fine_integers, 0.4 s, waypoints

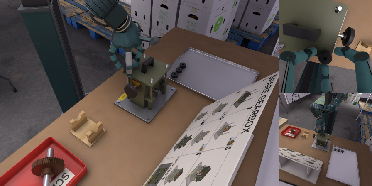R 187 -359 165, 0 -1 -100, -89 -46 0, 46, tips 0 -31 152, 27 16 152, -27 16 152. Base. Camera 120 -893 571, 14 69 -70, 98 -19 1
18706,-35885,16513,26810,-16280,26,4617,0,-3125,15236,2725,1574,15249,-2722,1572,15212,0,0,0

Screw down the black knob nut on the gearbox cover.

18630,-35836,16198,27059,-15922,61,4628,0,-3073,15259,2755,1629,15291,-2760,1605,15183,-3,1,-3
